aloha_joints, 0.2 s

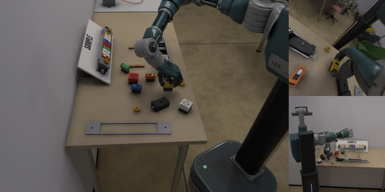R joints 88 79 -111 110 -68 89 53, 305 -320 59, 0 0 -100, -89 45 0, 39, tips 15 20 124, 23 74 125, 6 74 125, -10 40 60, -21 40 54. Torso joints 638. Base. Camera 790 294 744, -36 -61 -70, -87 49 2
[1.532, 1.373, -1.944, 1.920, -1.183, 1.554, 0.933, 0.41, 0.015, 0.020, 0.124, 0.023, 0.074, 0.125, 0.006, 0.074, 0.125, -0.010, 0.040, 0.060, -0.021, 0.040, 0.054, 0.638, 0.000, 0.000, 0.000]

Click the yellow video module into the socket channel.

[1.573, 1.430, -1.904, 1.947, -1.144, 1.609, 0.986, 0.25, 0.018, 0.054, 0.113, 0.022, 0.055, 0.120, 0.005, 0.056, 0.119, -0.010, 0.041, 0.057, -0.021, 0.040, 0.053, 0.638, 0.000, 0.000, 0.000]
